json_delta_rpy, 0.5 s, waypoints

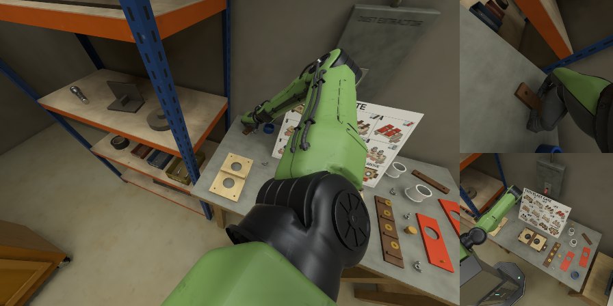R 438 -609 0, 0 -34 -94, 100 -3 1, 16, tips 17 22 107, 18 63 108, 7 44 70, -10 40 62. Base. Head -49 52. Camera 99 -57 588, 41 -47 -78, -75 -66 0

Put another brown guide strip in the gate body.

{"arm": {"position": {"x": 0.7, "y": -0.8, "z": 11.6}, "grip": 0.01, "thumb": {"thumb_x": -0.2, "thumb_y": 2.6, "thumb_z": -1.9}, "index": {"index_x": 0.9, "index_y": -6.5, "index_z": -3.2}, "middle": {"middle_x": 0.0, "middle_y": 0.0, "middle_z": -5.4}, "ring": {"ring_x": 0.0, "ring_y": 0.5, "ring_z": -4.3}}}
